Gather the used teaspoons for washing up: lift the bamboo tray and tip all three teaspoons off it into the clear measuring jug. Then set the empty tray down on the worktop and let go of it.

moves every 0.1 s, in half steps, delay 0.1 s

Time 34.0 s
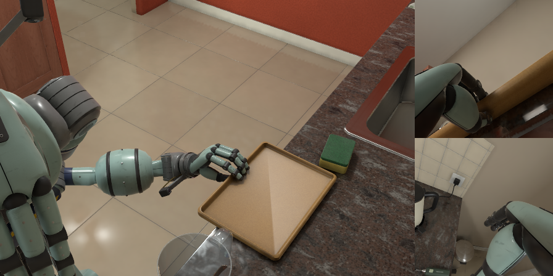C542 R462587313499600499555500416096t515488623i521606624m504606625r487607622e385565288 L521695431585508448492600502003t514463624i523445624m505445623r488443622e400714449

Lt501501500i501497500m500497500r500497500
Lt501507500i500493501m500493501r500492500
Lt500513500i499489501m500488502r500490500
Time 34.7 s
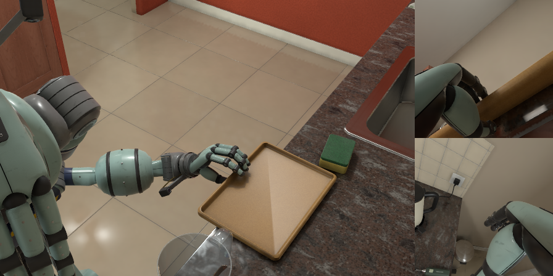C542 R462587313499600499555500416096t515488623i521606624m504606625r487607622e385565288 L521695431585508448492600502034t515478624i523429625m504428625r488429622e400714449

hold
L496500502i500498500m500499500r500499500
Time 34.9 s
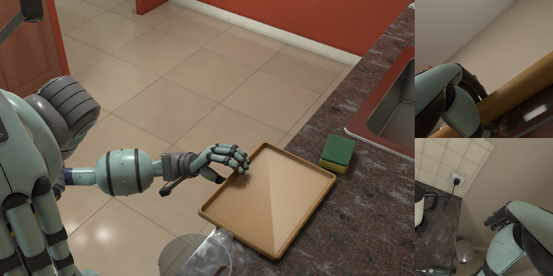C542 R462587313499600499555500416096t515488623i521606624m504606625r487607622e385565288 L521695431585508448492600502039t515481624i521426625m504426625r488425622e400714449

L482494505507502507500t500502500i500497500m500497500r500498500
L467488509513506517500i500498500
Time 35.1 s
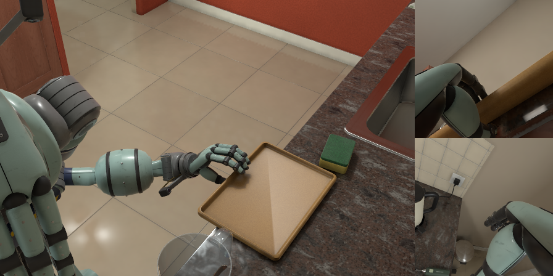C542 R462587313499600499555500416096t515488623i521606624m504606625r487607622e385565288 L521695431585509448491600502041t515481624i521425625m504426625r488425622e400714449

L457488516518506523500t500505500i500496500m500495500r500496500
L454496522518506525500t500502500i500498500m500499500r500498500e461450557
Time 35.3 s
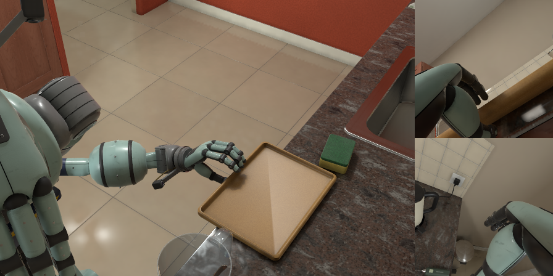C542 R462587313499600499555500416096t515488623i521606624m504606625r487607622e385565288 L517694432582518446484598508044t515482624i521424625m504423625r488423622e396710453

L460504521518506527500t500505500i500496500m500496500r500496500e468450555
L467510517520506524500t500502500i500499500m500499500r500498500e478452556
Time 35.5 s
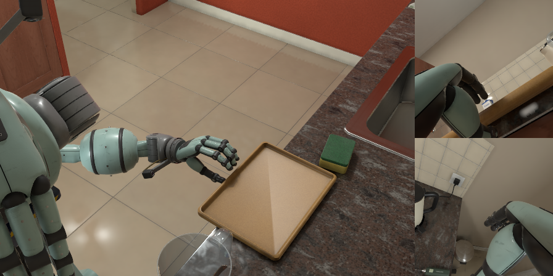C542 R461587313499600499555500416096t515488623i521606624m504606625r487607622e385565288 L512695435579530447475595516048t515484624i521422625m504422625r488421622e390704459

L477516512520504522500t500504500i500496500m500496500r500496500e490458551
L485518509518502523500t500501500i500499500m500499500r500499500e500466546
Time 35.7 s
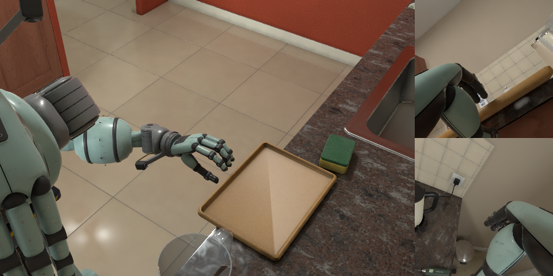C542 R462587313499600499555500416096t515488623i521606624m504606625r487607622e385565288 L509697436575541448467591523051t515487624i521420625m504420625r488420622e386699464

L498512500514502521500t500504500i500496500m500496500r500496500e515468555
L511506491511500517500t500501500i500499500m500499500r500499500
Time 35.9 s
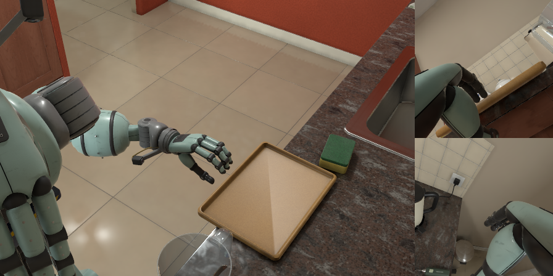C542 R462587313499600499555500416096t515488623i521606624m504606625r487607622e385565288 L508699437571550450459587529054t515488624i521419625m504419625r488418622e384694468

L525500484509500513500t500504500i500496500m500496500r500496500
L532498479505500508500t500501500i500499500m500499500r500499500
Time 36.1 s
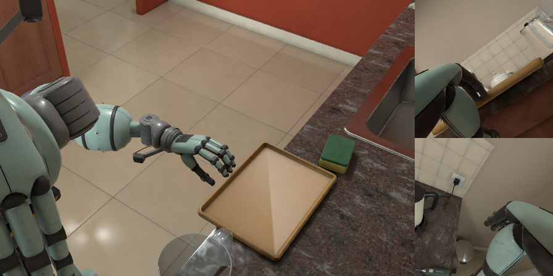C542 R461587313499600499555500416096t515488623i521606624m504606625r487607622e385565288 L510700435568556452454583532057t515489624i521418625m504417625r488416622e385691473

L536498475502500506500t500504500i500495500m500496500r500496500
L538498473502500504500t500504500i499493500
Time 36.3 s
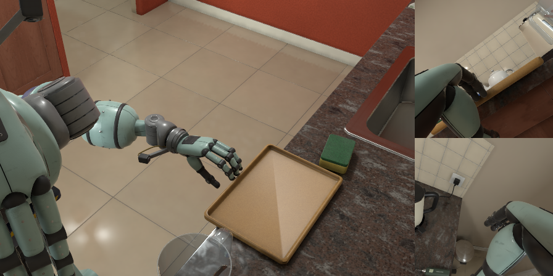C542 R461587313499600499555500416096t515488623i521606624m504606625r487607622e385565288 L514700433566558453452581534060t515491624i521417625m504415625r488415622e389689479

L542498471502500502500m500497500r500497500
L542498471i500495500
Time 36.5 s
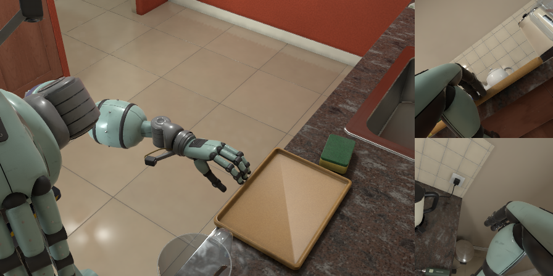C542 R461587313499600499555500416096t515488623i521606624m504606625r487607622e385565288 L518699430565560453451580534065t514493624i521413625m504413625r488413622e395688483

L527500482
L510500495
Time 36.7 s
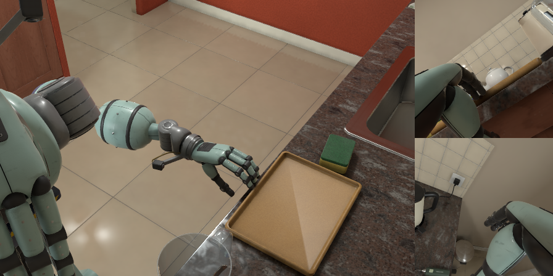C542 R462587313499600499555500416096t515488623i521606624m504606625r487607622e385565288 L522699426565560453451580535068t514494624i521411625m504412625r488412622e401688487

hold
Li500501500
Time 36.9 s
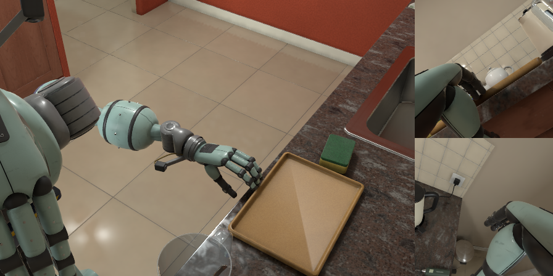C542 R462587313499600499555500416096t515488623i521606624m504606625r487607622e385565288 L523699426565560454451580535068t514494624i521410625m504412625r488412622e403688487

hold
Li500502500
hold
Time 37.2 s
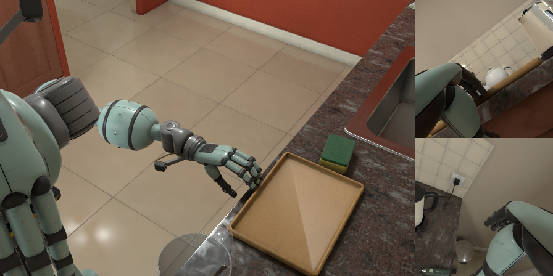C542 R461587313499600499555500416096t515488623i521606624m504606625r487607622e385565288 L523699426565560454451580535068t514495624i521411625m504412625r488412622e403688488

L498502504
hold
Li500502500
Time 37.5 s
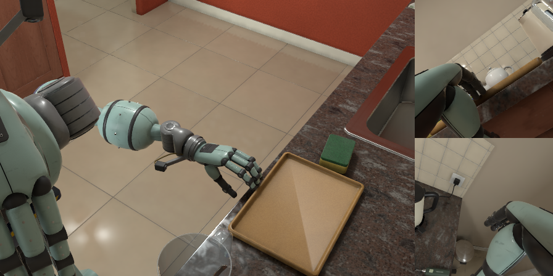C542 R462587313499600499555500416096t515488623i521606624m504606625r487607622e385565288 L523699426565560454451580535068t514495624i521411625m504412625r488412622e403689487

hold
Li500503500
L494498504t501502501i499501501m500497501r500497500
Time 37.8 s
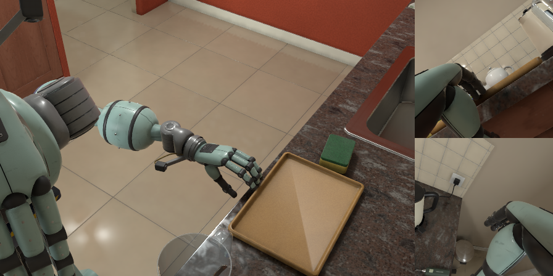C542 R461587313499600499555500416096t515488623i521606624m504606625r487607622e385565288 L523700426565560454451580535069t514495624i521410625m504412625r488412622e403689487

L483496513t501504501i499499501m500495501r500495500
L472490520t500502500i500500501m500498500r500498500
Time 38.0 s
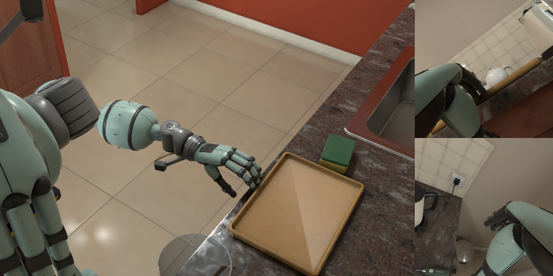C542 R462587313499600499555500416096t515488623i521606624m504606625r487607622e385565288 L523699427565560454451580535070t515496624i521411626m504411625r488410622e403689487

L464482527t500503500i500496500m500497500r500497500
L458472529t500504500i500495500m500496500r500496500
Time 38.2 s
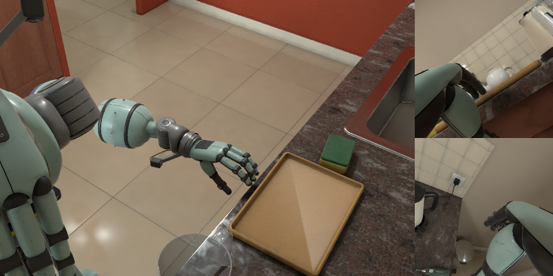C542 R462587313499600499555500416096t515488623i521606624m504606625r487607622e385565288 L519698429565560454451580535073t515498625i521410626m504409625r488408622e399688486

L453462534t500507500i500492499m500493500r500493500e470478498
L447454538t500503500i500497500m500497500r500497500e463478491
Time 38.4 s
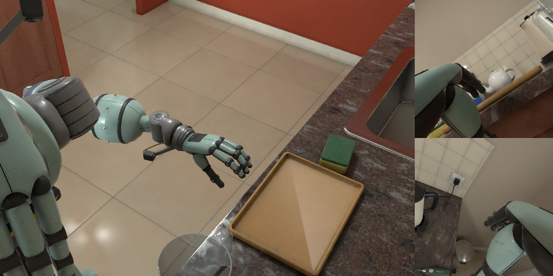C542 R461587313499600499555500416096t515488623i521606624m504606625r487607622e385565288 L515695432565560454451580535080t515501625i521406626m504406626r488405622e394686485

L443444541t500504500i500496500m500496500r500496500e457472489
L451448534t500506500i500495500m500494500r500494500e469476492
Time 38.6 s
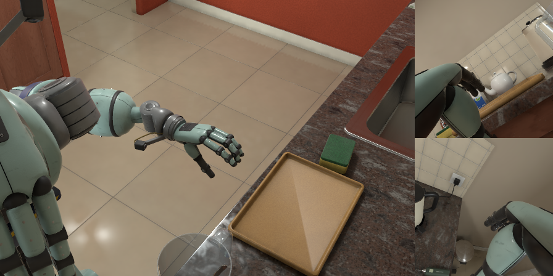C542 R462587313499600499555500416096t515488623i521606624m504606625r487607622e385565288 L509690436565560454451580535086t515504625i521403626m504403626r488402622e387684482

L472472520t500508498i500492498m500491499r500493500e494488504
L493494509500500500500m500493500r500494500e513496517
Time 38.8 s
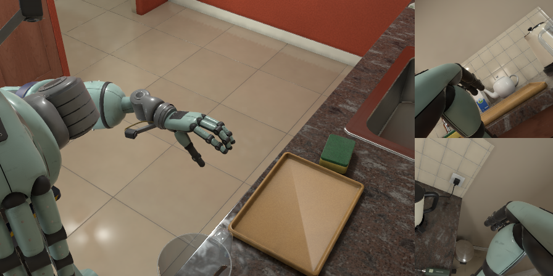C542 R461587313499600499555500416096t515488623i521606624m504606625r487607622e385565288 L505684439565560454451580535095t515508624i521398625m504399626r488398622e382681478

hold
Lt500501500m500499500r500498500
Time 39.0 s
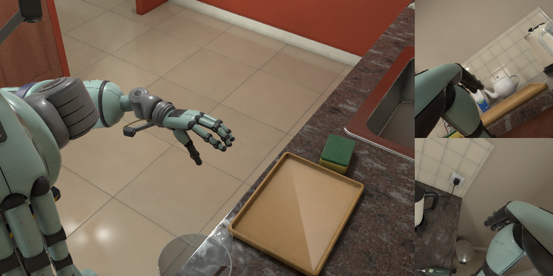C542 R461587313499600499555500416096t515488623i521606624m504606625r487607622e385565288 L505684439565560454451580535096t515512623i521398625m504394625r487394622e381682478

Lt501501500
Lt500501500
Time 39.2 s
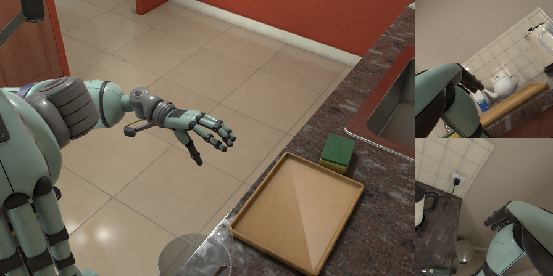C542 R462587313499600499555500416096t515488623i521606624m504606625r487607622e385565288 L505684439565560454451580535096t515512623i521398625m504394625r487393622e381682478

hold
hold
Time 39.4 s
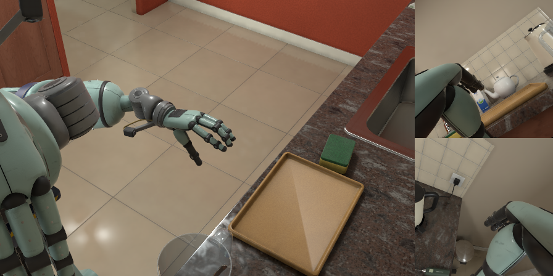C542 R461587313499600499555500416096t515488623i521606624m504606625r487607622e385565288 L505684439565560454451580535096t515513623i521398625m504394625r487393622e381682478

hold
hold
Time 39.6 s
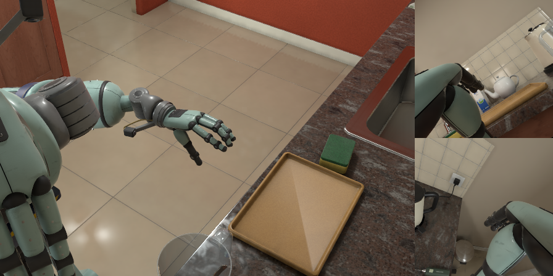C542 R462587313499600499555500416096t515488623i521606624m504606625r487607622e385565288 L505684439565560454451580535096t515513623i521398625m504394625r487393622e381682478

hold
hold
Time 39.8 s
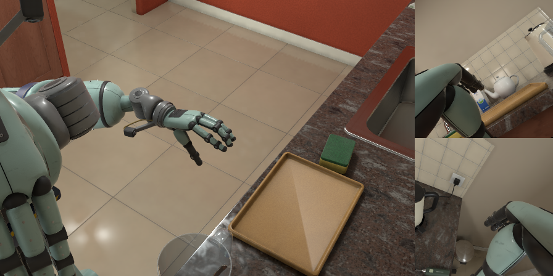C542 R462587313499600499555500416096t515488623i521606624m504606625r487607622e385565288 L505684439565560454451580535096t515513623i521398625m504394625r487393622e381682478

hold
hold
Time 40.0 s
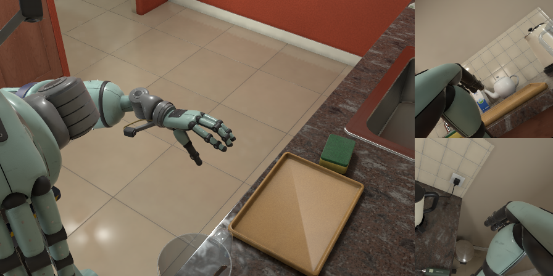C542 R461587313499600499555500416096t515488623i521606624m504606625r487607622e385565288 L505684439565560454451580535096t515513623i521398625m504394625r487393622e381682478

done
